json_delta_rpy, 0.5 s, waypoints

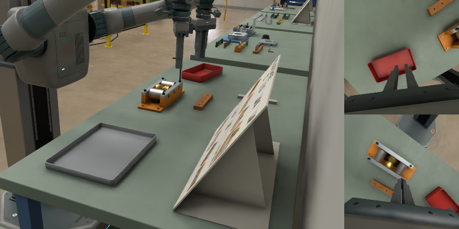R 540 107 123, 1 0 -100, -43 90 0, 4. L 544 362 107, -1 0 -100, -41 -91 1, 22. Base. Camera 986 -1111 467, -33 86 -39, 93 38 5

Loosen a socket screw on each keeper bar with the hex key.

{"right": {"position": {"x": 7.3, "y": -5.1, "z": -0.9}, "rotation": {"roll": -0.2, "pitch": 0.5, "yaw": 69.4}, "grip": 0.00}, "left": {"position": {"x": -0.2, "y": 0.1, "z": 0.2}}}
